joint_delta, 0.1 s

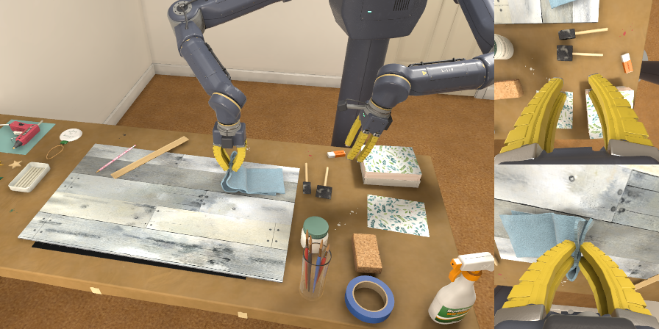R joints 22 77 -44 103 98 -85 61, 417 -571 819, 0 1 -100, -25 -97 -1, 3. L joints 72 -2 -91 86 102 -88 10, 486 -209 889, -7 -25 -97, -97 24 0, 42. Camera 1334 -637 1607, -76 10 -65, 14 99 -1

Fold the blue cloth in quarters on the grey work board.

R470507501452490556431498 L500500500500500500500499
